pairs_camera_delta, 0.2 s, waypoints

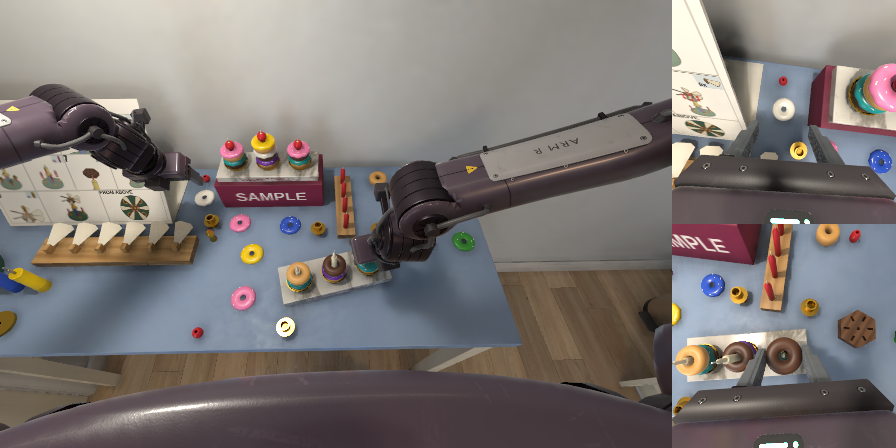R 74 54 609, -11 17 98, 97 -21 14, 49. L -364 -101 681, -2 15 99, 100 -5 3, 70. Base. Head -2 56. Camera 634, 0 -55 -83

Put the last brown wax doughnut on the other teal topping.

R: position x=+0 y=+3 z=+5 grip=-4 | base forward=+0 left=+0 turn_left=+0.0
